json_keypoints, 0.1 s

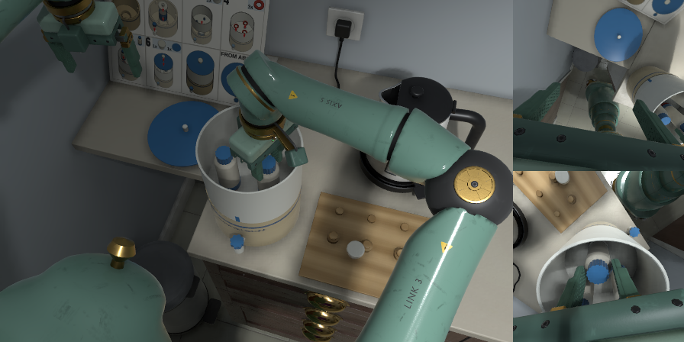R 461 -105 242, 1 0 -100, -82 57 -1, 39. L 560 189 353, 0 0 -100, 0 -100 0, 110. Camera 60 -184 919, 49 12 -86, 14 -99 -6
{"right": {"points": [460.4, -104.2, 362.1, 485.4, -121.3, 242.2, 436.8, -87.7, 241.9]}, "left": {"points": [560.2, 189.4, 472.5, 560.1, 124.4, 352.5, 560.0, 254.4, 352.6]}}

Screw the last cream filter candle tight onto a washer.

{"right": {"points": [460.1, -104.3, 362.5, 490.1, -108.2, 242.7, 431.5, -100.3, 242.4]}}
